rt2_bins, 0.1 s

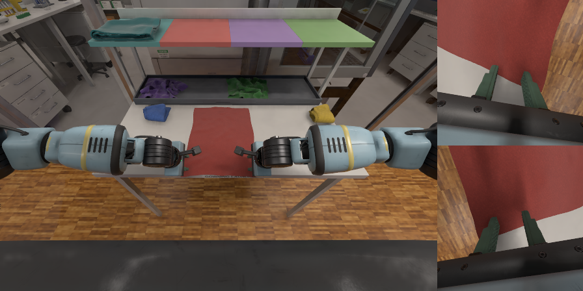R 497 -126 826, 42 13 -90, 90 0 43, 38. L 498 129 826, 42 -15 -89, -90 0 -43, 39. Base. Head 0 52. Camera 169 0 1346, 62 0 -78, 0 -100 0

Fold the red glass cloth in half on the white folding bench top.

0 127 128 128 128 128 128 162 126 128 127 129 128 130 161 128 128 128 128 128
